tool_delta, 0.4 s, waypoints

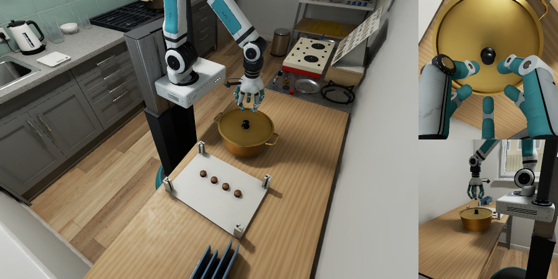R 153 595 749, 0 100 0, 73 0 69, 50, tips 0 -33 146, 32 -10 146, 19 27 146, -19 27 146, -32 -10 147. Base. Camera 835, -2 74 67, 100 3 0

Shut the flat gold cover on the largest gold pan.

R500501502499500500501t500501500i500500500m500500500r499501500l500500499 B500500500
